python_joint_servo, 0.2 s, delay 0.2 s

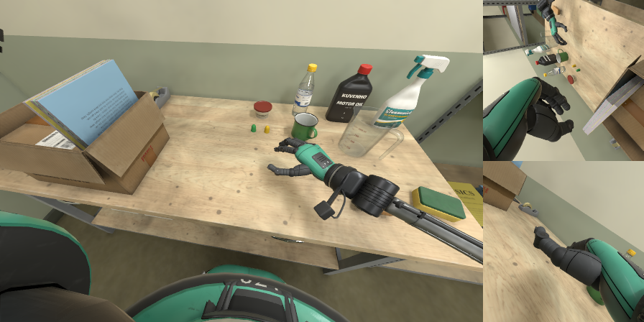R joints 24 64 -48 132 14 -23 46, 429 -67 72, 41 40 -82, 63 52 57, 19, tips 92 66 76, 21 100 126, 4 100 125, -12 100 122, -29 98 105. L joints -36 72 97 118 -61 95 96, 312 417 399, 76 21 -62, -7 97 24, 16, tips 15 -31 125, 21 -62 125, 4 -62 125, -13 -63 121, -28 -65 109. Torso joints 304. Camera 107 13 455, 63 11 -77, 16 -99 -1
right.servo_j([0.410, 1.122, -0.831, 2.310, 0.243, -0.398, 0.811])
right.gripper.move(0.019)
right.move_thumb(0.092, 0.066, 0.076)
right.move_index(0.021, 0.100, 0.126)
right.move_middle(0.004, 0.100, 0.125)
right.move_ring(-0.012, 0.100, 0.122)
right.move_little(-0.029, 0.098, 0.105)
left.servo_j([-0.631, 1.263, 1.698, 2.065, -1.070, 1.664, 1.672])
left.gripper.move(0.016)
left.move_thumb(0.015, -0.031, 0.125)
left.move_index(0.021, -0.062, 0.125)
left.move_middle(0.004, -0.062, 0.125)
left.move_ring(-0.013, -0.063, 0.121)
left.move_little(-0.028, -0.065, 0.109)
torso.move(0.304)

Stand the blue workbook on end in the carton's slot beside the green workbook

finish()
